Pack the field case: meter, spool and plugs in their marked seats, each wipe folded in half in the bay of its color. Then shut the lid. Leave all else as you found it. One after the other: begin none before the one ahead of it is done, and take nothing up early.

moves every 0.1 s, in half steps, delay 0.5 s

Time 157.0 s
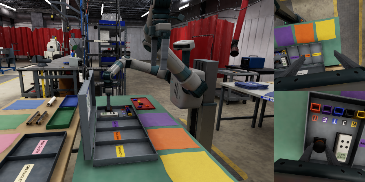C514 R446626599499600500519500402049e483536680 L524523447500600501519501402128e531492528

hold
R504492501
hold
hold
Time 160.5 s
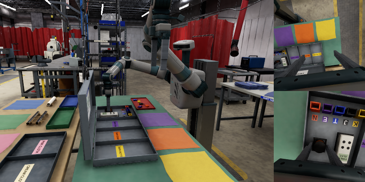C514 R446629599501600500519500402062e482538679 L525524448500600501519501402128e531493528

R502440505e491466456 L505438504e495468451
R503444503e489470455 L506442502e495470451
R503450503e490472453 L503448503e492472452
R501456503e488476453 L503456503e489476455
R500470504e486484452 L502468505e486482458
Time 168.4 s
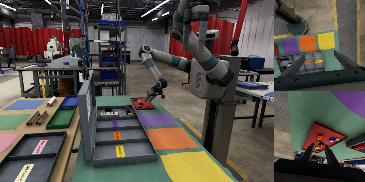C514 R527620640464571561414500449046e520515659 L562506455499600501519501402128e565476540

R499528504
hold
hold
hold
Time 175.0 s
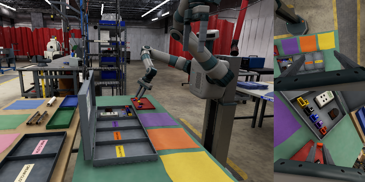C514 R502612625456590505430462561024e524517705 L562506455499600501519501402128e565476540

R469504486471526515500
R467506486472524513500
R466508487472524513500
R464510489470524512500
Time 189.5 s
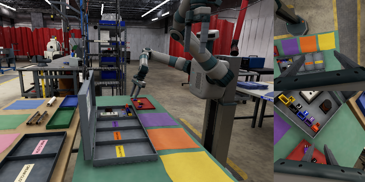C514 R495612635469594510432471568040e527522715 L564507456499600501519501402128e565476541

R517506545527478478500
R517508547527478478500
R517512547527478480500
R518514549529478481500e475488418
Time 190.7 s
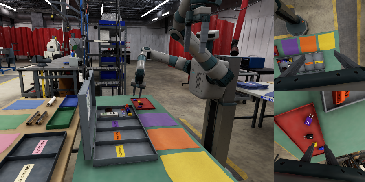C514 R504616657492586550404481519042e524520706 L564507456499600501519501402128e565476541

R512516532518486487500
R507512526512490492500
R504508517507494494500
hold
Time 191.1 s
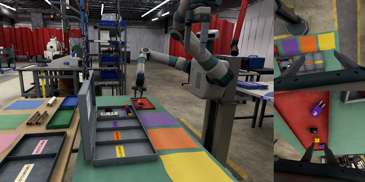C514 R507619666495578563400492503042e522522702 L564507456499600501519501402128e565476541

hold
hold
R501508503500500500503
R501514503500500500497
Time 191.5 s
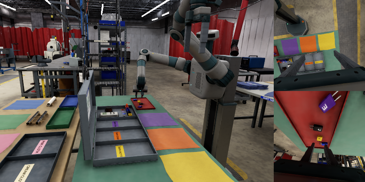C514 R509621671495571570400499494042e521525699 L564507456499600501519501402128e565476541

R501524503
R501530503501500503493
R502534505
R502534505
R500532504
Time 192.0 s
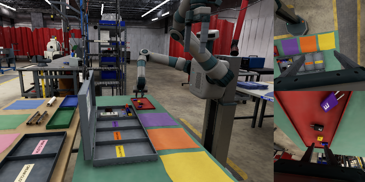C514 R509622671495571570400500493046e520526699 L564507456499600501519501402128e565476541

R499528504
R499524504500502500503
R499518504e488502446
R499510504500500500494e489498449
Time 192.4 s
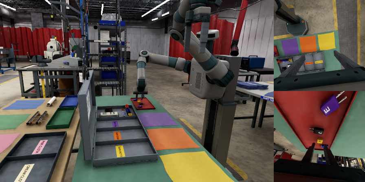C514 R509626671495570571400500493038e519529697 L564507456499600501519501402128e565476541

Re490496452
R501504503
hold
hold
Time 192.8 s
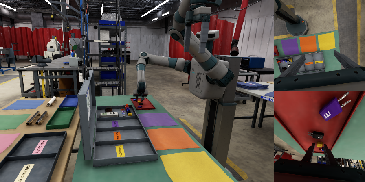C514 R509631671495570571400500493042e519532696 L564507456499600501519501402128e565476541

hold
hold
R499502504498500499495
hold
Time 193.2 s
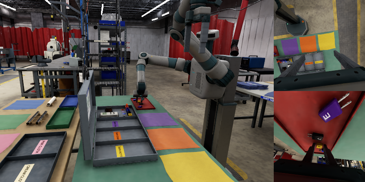C514 R509632671495570571400500493036e518533696 L564507456499600501519501402128e565476541

hold
R500502504499500502495
hold
R500502504500500500495
hold
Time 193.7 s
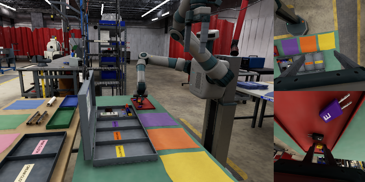C514 R509632671495570571400500493030e518533696 L564507456499600501519501402128e565476541

R499502504500500500495
hold
hold
hold
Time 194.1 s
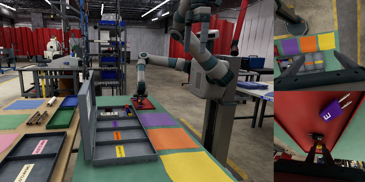C514 R509632671495571571400500493025e519533696 L564507456499600501519501402128e565476541

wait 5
R499478502497504503500
R499454502493506506500
R497438501488512510500
R498440499482516513500e510442495
R497452490479520516500
R496462477476520519500
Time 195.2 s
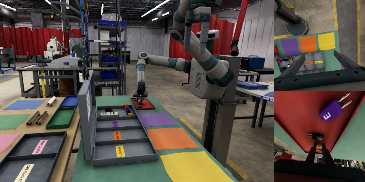C514 R509632671495571571400500493024e519533696 L564507456499600501519501402128e565476541

R496472464473522520500
R497476456473522520500
R496478447473522520500
R495478440473522520500
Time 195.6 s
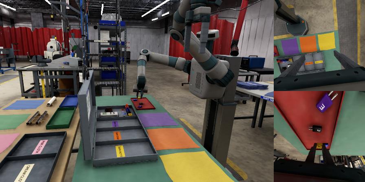C514 R509622670495576565400493501024e521526703 L564507456499600501519501402128e565476541

R494482431473522520500
R494484425473522522500
R494486419473522522500e481478420
R494488414473522522500e479478418
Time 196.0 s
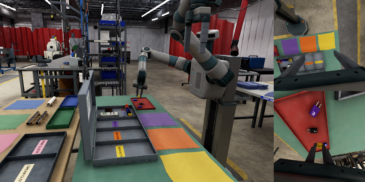C514 R508616663493585553403482516024e525521709 L564507456500600501519501402128e565476541

R492490414471522519500e479480413
R490490413471522519500
R489492415473522520500
R490494413473522522500
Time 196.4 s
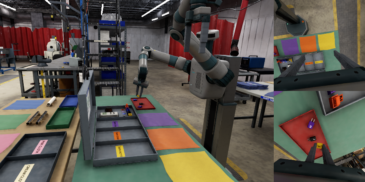C514 R507613651488591540409474533024e525519709 L564507456500600501519501402128e565476541

R488496417473522522500
R488498417471520521500
R487502416471520519500
R486502412473520520500e479500390
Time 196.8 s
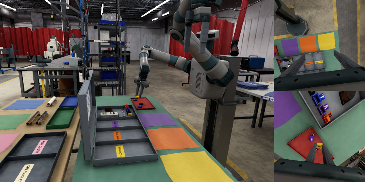C514 R506610635481595527418470549024e524517704 L564507456499600501519501402128e565476541

R484502405473522522500e480500377
R486500399473522522500e481504367
R487502397473522522500e483508368
R485502396473522522500
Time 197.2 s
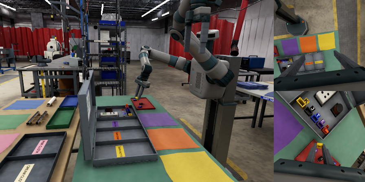C514 R504609619472595514430469565024e522517698 L564507456499600501519501402128e565476541

R485502398473522522500
R484500400473522522500
R484500411471520521500
R483500421471520521500
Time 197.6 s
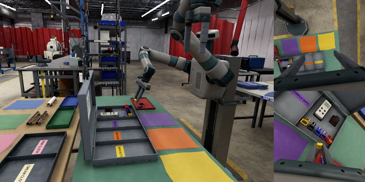C514 R501609601461592504444473578024e520518688 L564507456499600500519501402128e565476541

R480502439473522522500e502528392
R477504453473522522500e504530397
R477512470475520521500e504530416
R478520485478518518500
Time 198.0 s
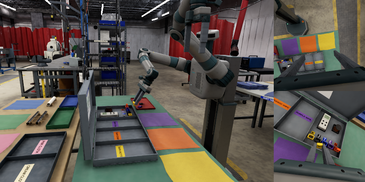C514 R498609583450586496458480589024e518522673 L564507456499600500519501402128e565476542

R481526495482514515500
R487528500488510510500
R492522504
R497512503497502503500
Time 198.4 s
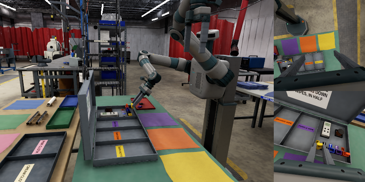C514 R495610571438578489473491596024e517526664 L564507456499600500519501402128e565476542

hold
hold
R500502504
hold
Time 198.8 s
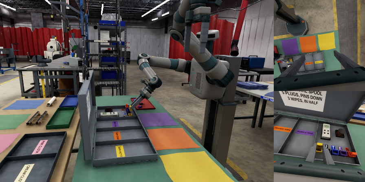C514 R492614569431571487481499598024e516533661 L564507456499600501519501402128e565476541

hold
R500506506
R502512507
R502518507
R502522507
R502524507
R500524504
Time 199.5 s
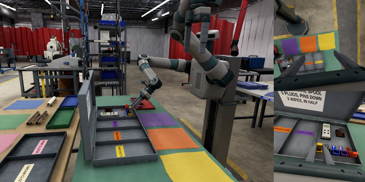C514 R491615569431571487481500598024e516534661 L564507456499600501519501402128e565476541

R500520504
R501514503
hold
hold
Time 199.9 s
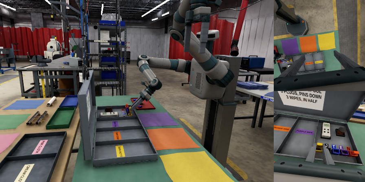C514 R492617570431571487481500598024e516536661 L564507456499600501519501402128e565476541

R499502504
hold
hold
R500504504
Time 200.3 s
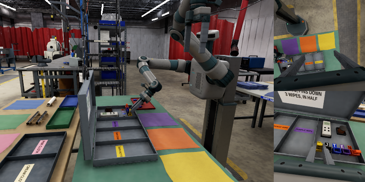C514 R492620570431571487482500598024e515539660 L564507456499600501519501402128e565476541

R500506504
R500508504
R500510504
R501510503
R501510503
R499510502
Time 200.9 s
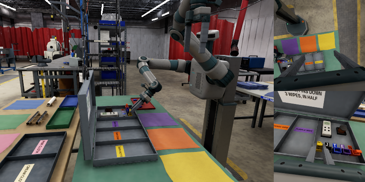C514 R492621570431571487481500598024e515539660 L564507456499600501519501402128e565476541

R499510504
R500510504
R500510504
R500510504
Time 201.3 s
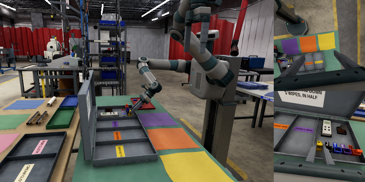C514 R492622570431571487482500598024e515540660 L564507456499600501519501402128e565476541

R499510504
hold
hold
hold
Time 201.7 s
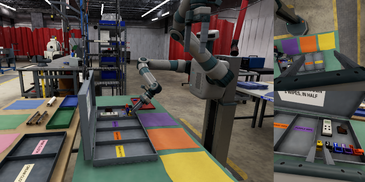C514 R492624570431571487482500598024e515541660 L564507456499600501519501402128e565476541

R499508504
hold
R498508506
R500508506
R500508504
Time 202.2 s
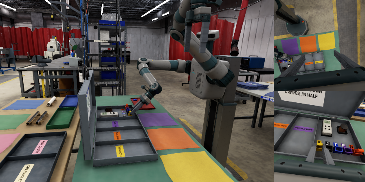C514 R492624570430570487482500598024e515542660 L564507456499600500519501402128e565476541

R501508503
hold
R499508502
hold
R497508501
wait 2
R495508502
R496508505
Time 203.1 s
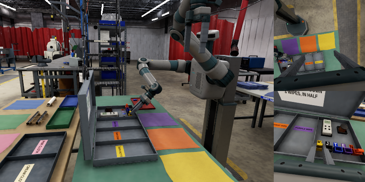C514 R492624570430570487482500598024e515542660 L564507456499600500519501402128e565476541

R495508507
R497508507
R497508509
R498508510
R500508511
R502508511
R503508510
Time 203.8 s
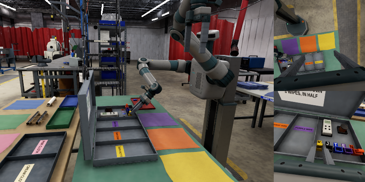C514 R492624570431571487481500598024e515542660 L564507456499600501519501402128e565476541

R504510508
R506510507
hold
R507508505
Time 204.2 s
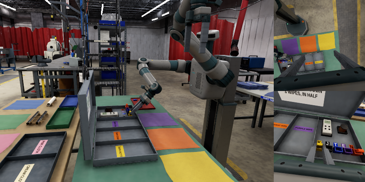C514 R492624570430570486481500598024e515542660 L564507456499600501519501402128e565476541

R507510503
R506510500
hold
R505508498
